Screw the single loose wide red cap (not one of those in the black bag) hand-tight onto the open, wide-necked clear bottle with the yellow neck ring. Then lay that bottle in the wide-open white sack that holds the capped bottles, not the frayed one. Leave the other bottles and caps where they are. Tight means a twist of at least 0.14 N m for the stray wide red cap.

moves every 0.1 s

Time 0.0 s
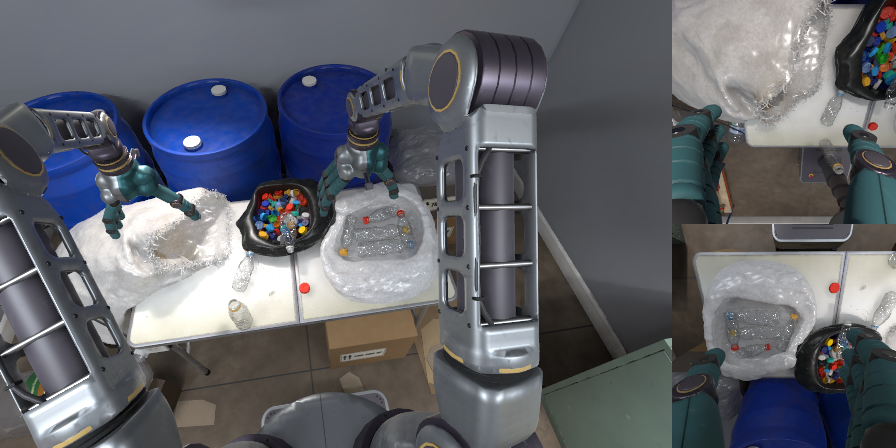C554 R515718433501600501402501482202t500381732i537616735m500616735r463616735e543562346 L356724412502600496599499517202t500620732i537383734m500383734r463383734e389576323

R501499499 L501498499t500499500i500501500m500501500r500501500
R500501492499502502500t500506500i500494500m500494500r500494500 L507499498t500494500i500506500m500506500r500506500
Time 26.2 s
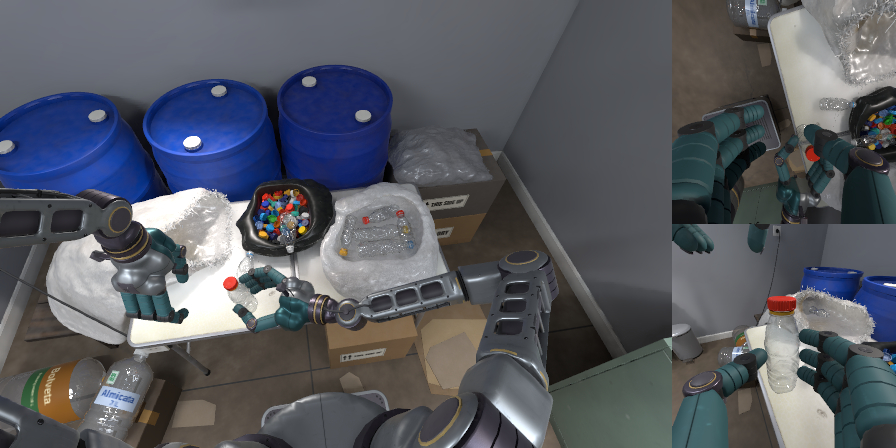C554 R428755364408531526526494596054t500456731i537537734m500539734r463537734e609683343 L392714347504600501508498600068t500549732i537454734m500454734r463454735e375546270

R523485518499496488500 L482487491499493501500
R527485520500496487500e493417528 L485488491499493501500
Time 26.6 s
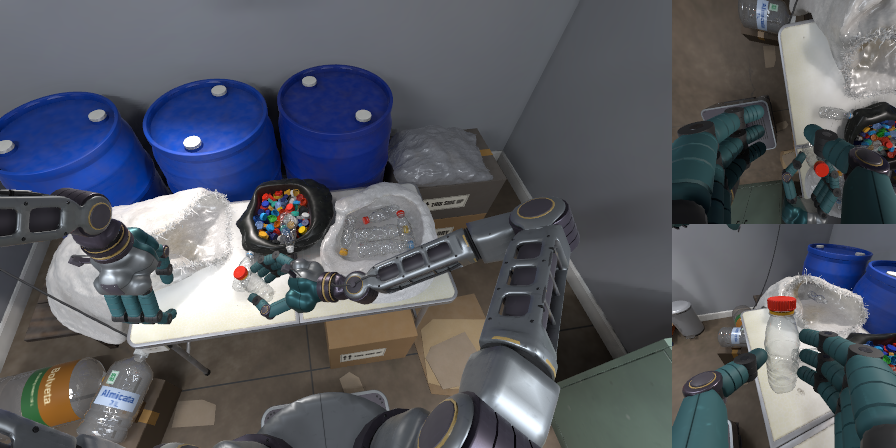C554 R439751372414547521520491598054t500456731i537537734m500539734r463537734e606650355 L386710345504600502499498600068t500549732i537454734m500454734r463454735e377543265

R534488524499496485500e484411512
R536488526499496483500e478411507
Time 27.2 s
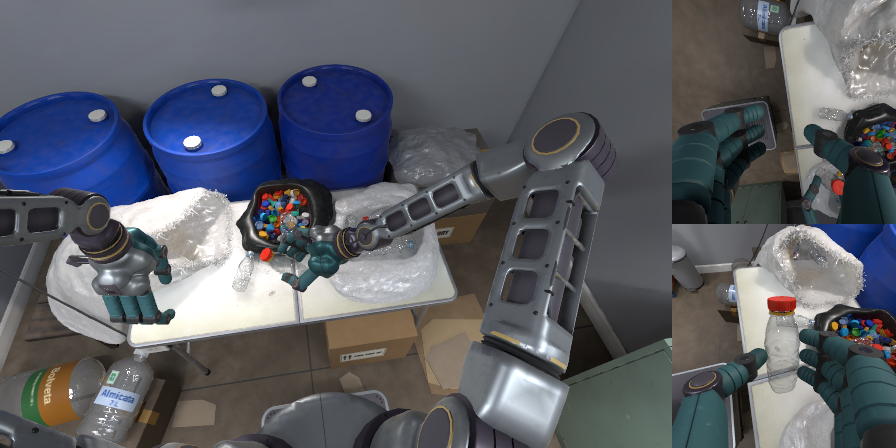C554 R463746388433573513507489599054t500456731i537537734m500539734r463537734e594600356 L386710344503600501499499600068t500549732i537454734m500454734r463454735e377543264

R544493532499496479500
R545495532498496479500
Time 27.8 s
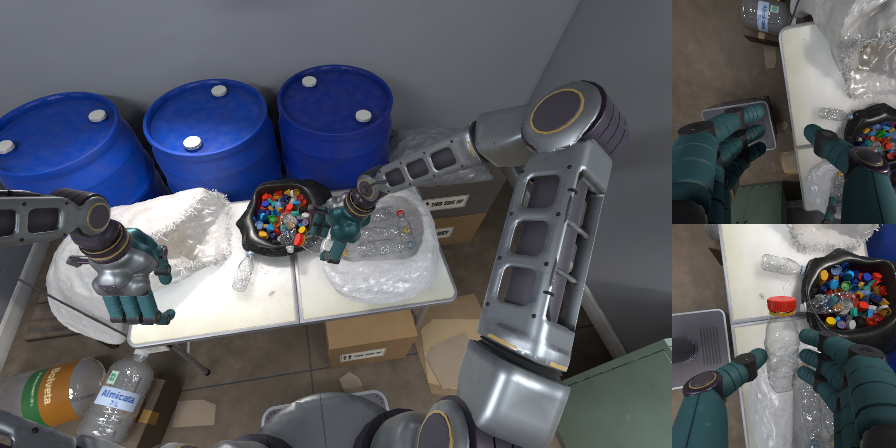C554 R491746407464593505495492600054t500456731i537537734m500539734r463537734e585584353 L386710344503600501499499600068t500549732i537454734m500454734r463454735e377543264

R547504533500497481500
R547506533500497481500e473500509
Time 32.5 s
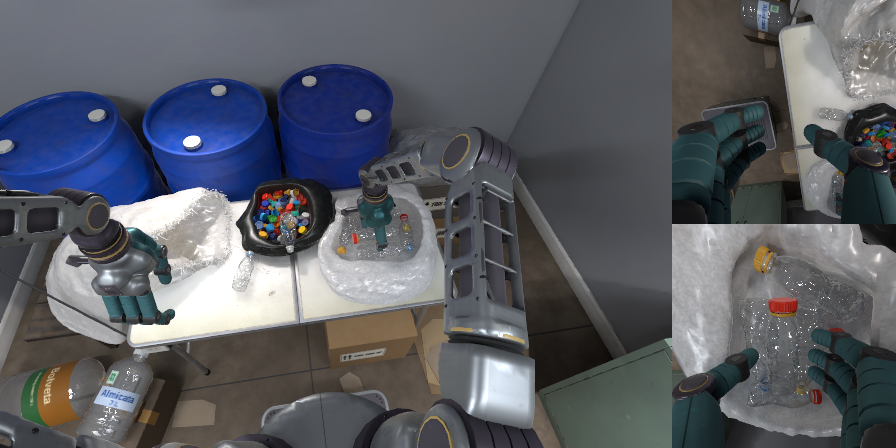C554 R538785441513599501482501598085t500441732i537559734m500555735r463556735e565618370 L386710344503600501499499600068t500549732i537454734m500454734r463454735e377542264

hold
Ri500496500
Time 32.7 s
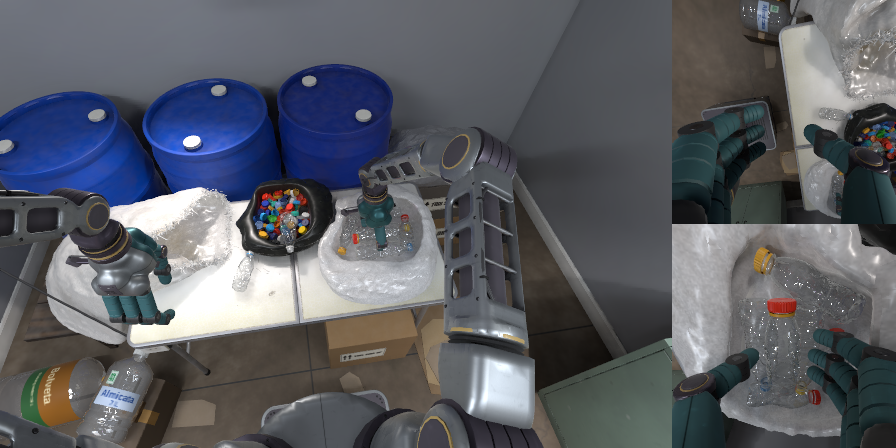C554 R538785441513599501482501598084t500442732i537561734m500555735r463555735e565618370 L386710344503600501499499600068t500549732i537454734m500454734r463454735e377542264

R500495499i500494501
R499488499
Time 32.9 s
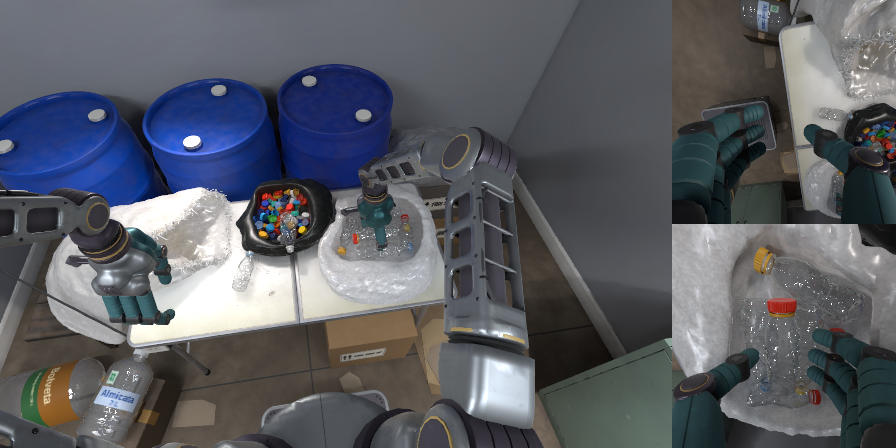C554 R538785441513599501482501598084t500442732i537558734m500555735r463555735e565618370 L386710344503600501499499600068t500549732i537454734m500454734r463454735e377542264

R498476499
R497461498i500498500
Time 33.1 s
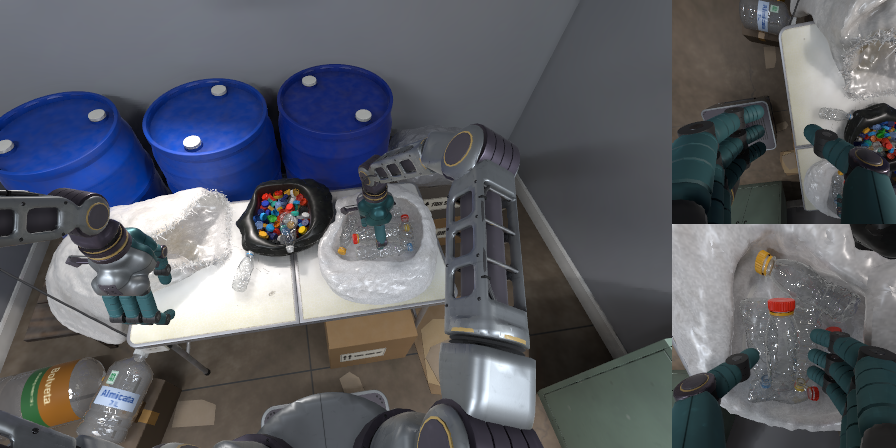C554 R537781441513599502482501598084t500442732i537555735m500555735r463555735e565615369 L386710344503600501499499600068t500549732i537454734m500454734r463454735e377542263

R497450498e501469493
R497445499
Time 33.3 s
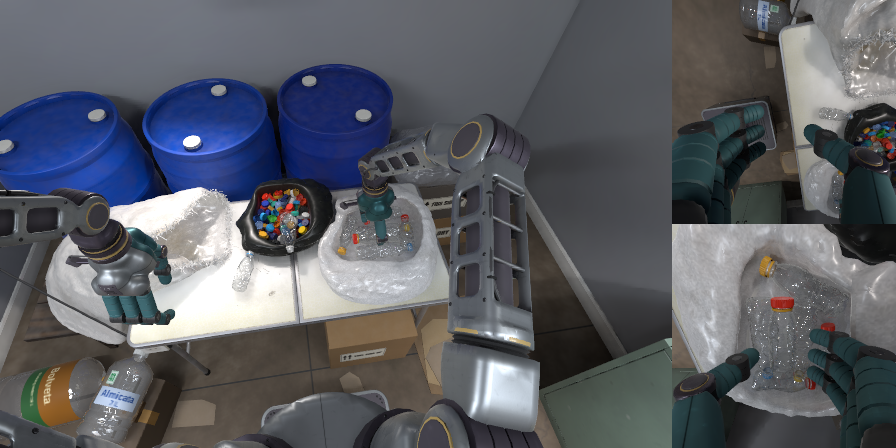C554 R537771441513599502482500598084t500442732i537555735m500555735r463555735e566607367 L386710344503600501499499600068t500549732i537454734m500454734r463454735e377542263

R497445499 L501498499500500500500
R498445498
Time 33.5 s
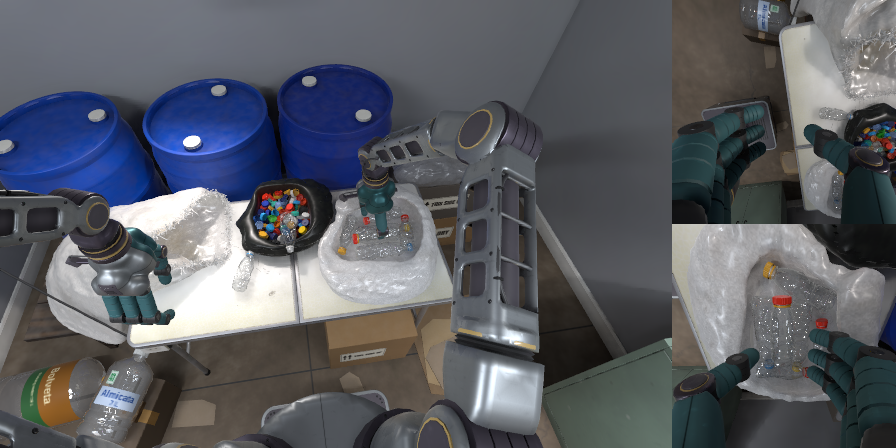C554 R536761441513599503482500598084t500442732i537555735m500555735r463555735e567599365 L386710344503600501499499600068t500549732i537454734m500454734r463454735e377543264

R499446499
R500451499e501478491
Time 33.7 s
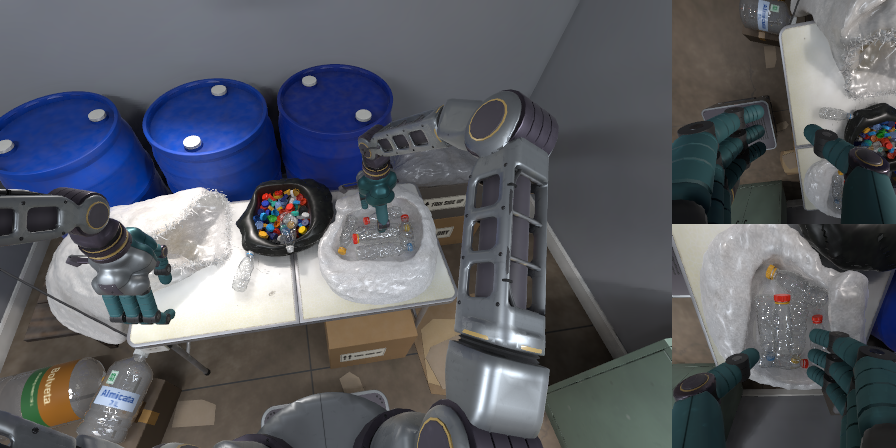C554 R536750441513599503482499598084t500442732i537555735m500555735r463555735e569592362 L386710344504600501499499600068t500549732i537454734m500454734r463454735e377543264

R500458499e499483493
R499467499
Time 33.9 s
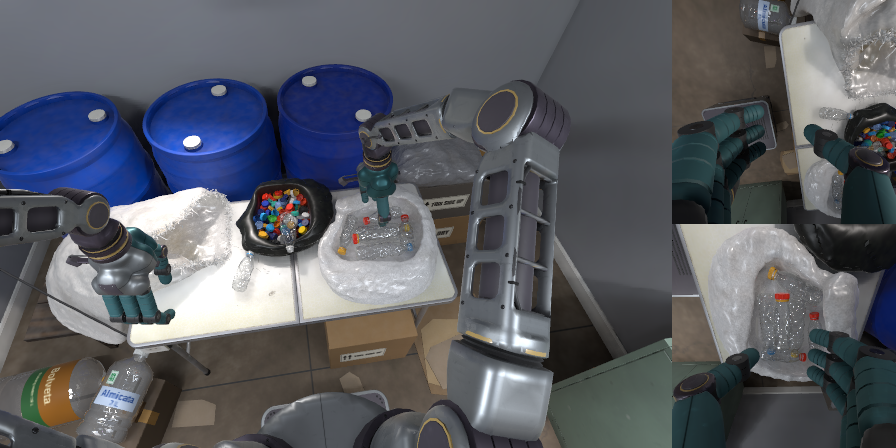C554 R536741441512599503482500598084t500442732i537555735m500555735r463555735e569587360 L386710344503600501499499600068t500549732i537454734m500454734r463454735e377543264

R500475499 L500499499
R500486500
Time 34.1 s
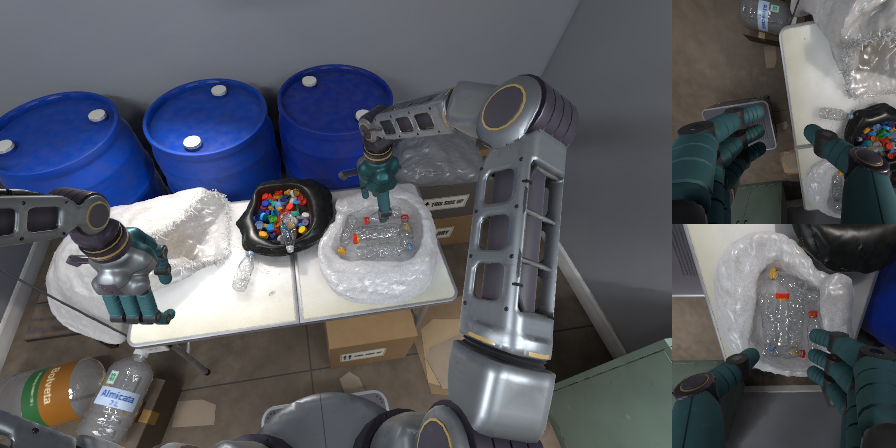C554 R535736441513599502482500598084t500442732i537555735m500555735r463555735e570584358 L386710344503600501499499600068t500549732i537454734m500454734r463454735e377543264

R501494500
L501498499
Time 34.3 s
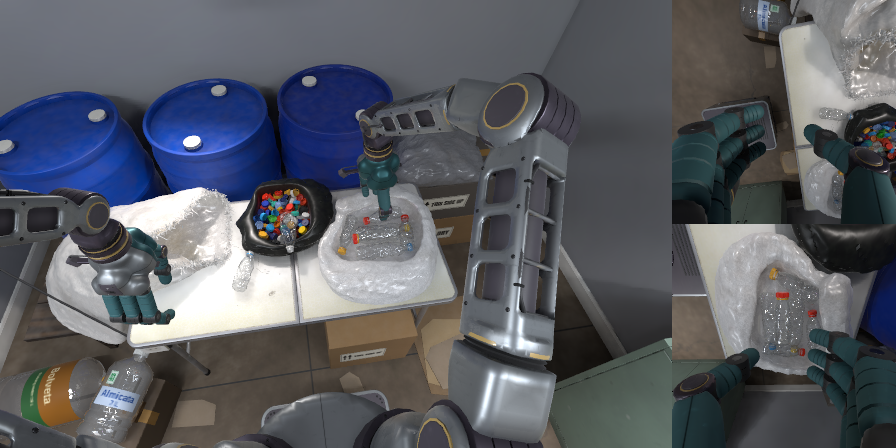C554 R535735441513599502482501598084t500442732i537555735m500555735r463555735e570584358 L386710344503600501499499600068t500549732i537454734m500454734r463454735e377543264

hold
hold
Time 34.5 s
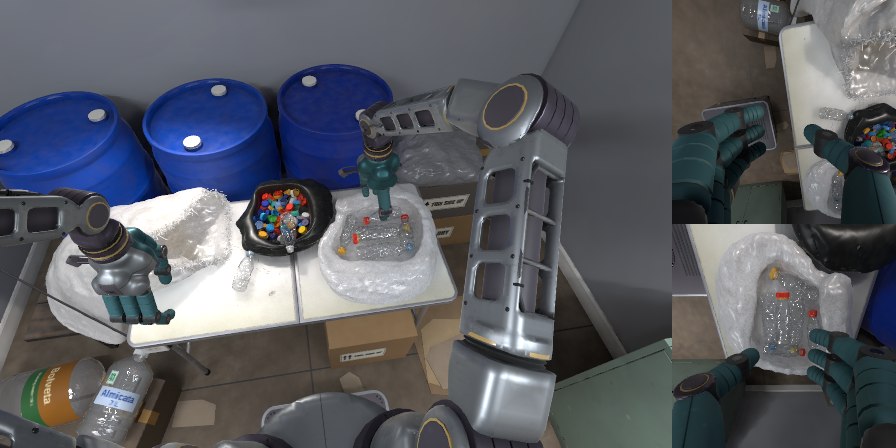C554 R536735441513599501482501598084t500442732i537555735m500555735r463555735e570585358 L386710344503600501499499600068t500549732i537454734m500454734r463454735e377543264

hold
R500498498
R500498498
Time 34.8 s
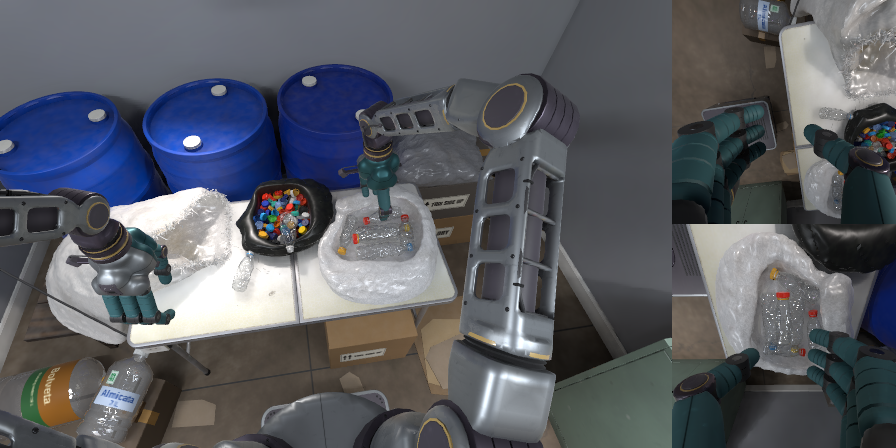C554 R535735441513599501482501598084t500442732i537555735m500555735r463555735e569585358 L386710344503600501499499600068t500549732i537454734m500454734r463454735e377543264

hold
hold
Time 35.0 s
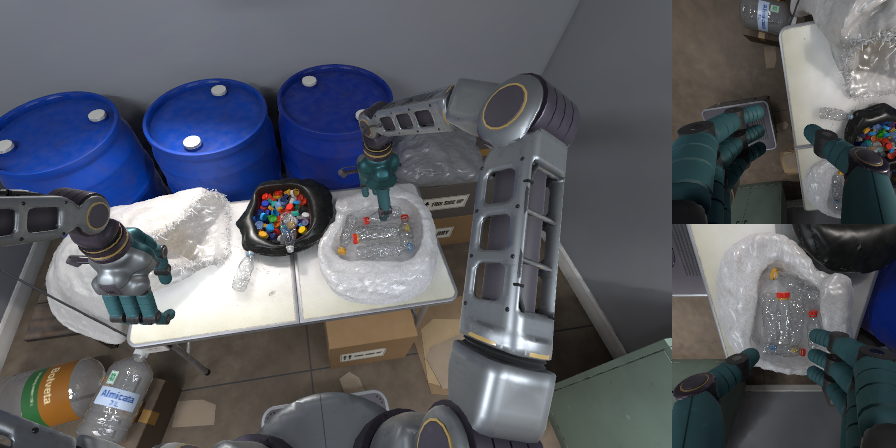C554 R535735441513599501482501598084t500442732i537555735m500555735r463555735e569584358 L386710344503600501499499600068t500549732i537454734m500454734r463454735e377543264

hold
hold
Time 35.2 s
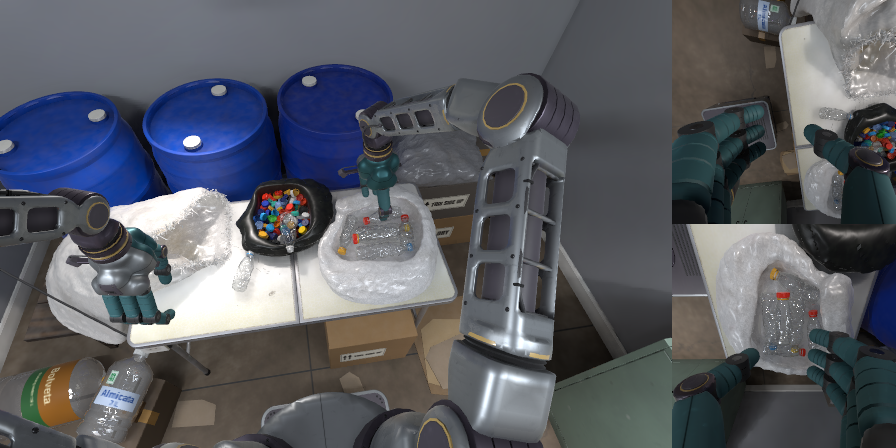C554 R535735441513599501482501598084t500442732i537555735m500555735r463555735e569584358 L386710344503600501499499600068t500549732i537454734m500454734r463454735e377543264

hold
hold
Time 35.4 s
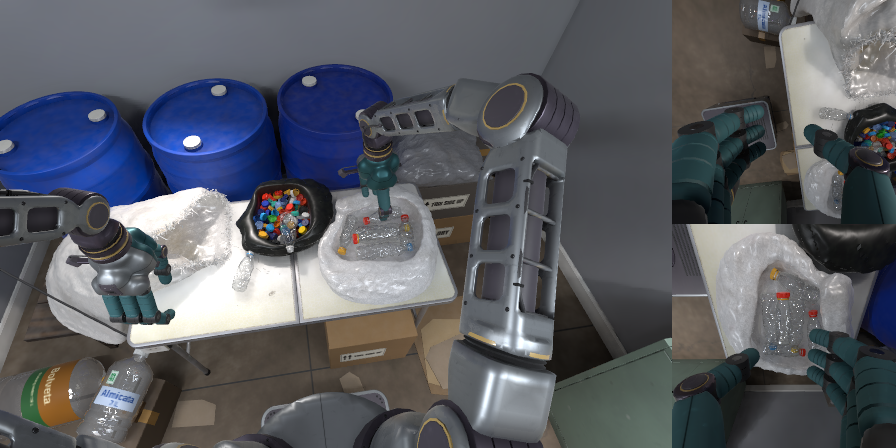C554 R535735441513599501482501598084t500442732i537555735m500555735r463555735e569584358 L386710344503600501499499600068t500549732i537454734m500454734r463454735e377543264

hold
hold
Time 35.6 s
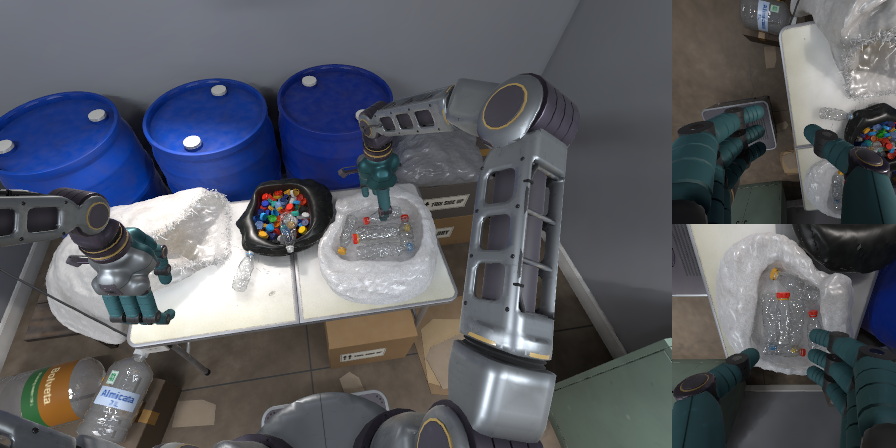C554 R535735441513599501482501598084t500442732i537555735m500555735r463555735e569584358 L386710344503600501499499600068t500549732i537454734m500454734r463454735e377543264

done
